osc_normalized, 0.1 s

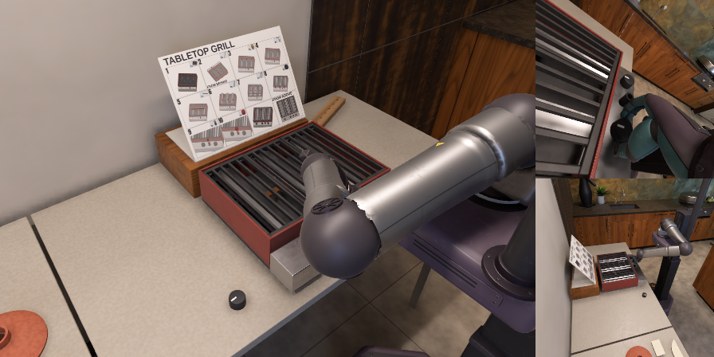R 327 20 94, 1 -2 -100, -23 -97 1, 48, tips 15 15 124, 23 78 125, 6 78 125, -10 40 66, -21 39 60. Base. Camera -126 641 833, 61 -48 -64, -62 -79 1

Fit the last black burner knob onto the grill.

[0.000, 0.000, 0.031, 0.000, 0.000, 0.000, 0.01, 0.000, 0.000, 0.000, 0.000, 0.000, 0.000, 0.000, 0.000, 0.000, 0.000, 0.000, 0.000, 0.000, 0.000, 0.000, 0.000, 0.000, 0.000]
